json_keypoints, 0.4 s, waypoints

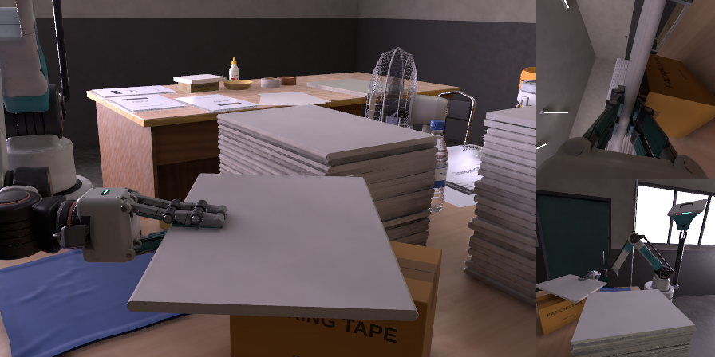R 118 -719 1100, 82 -57 2, 2 -1 -100, 11. Camera -155 -1289 1362, 51 81 -30, 85 -53 1
{"arm": {"points": [20.0, -650.4, 1097.2, 117.8, -719.3, 1115.7, 118.5, -719.5, 1084.4]}}

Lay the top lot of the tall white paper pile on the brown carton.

{"arm": {"points": [18.9, -643.0, 1080.9, 116.4, -712.1, 1095.4, 117.1, -712.4, 1075.5]}}
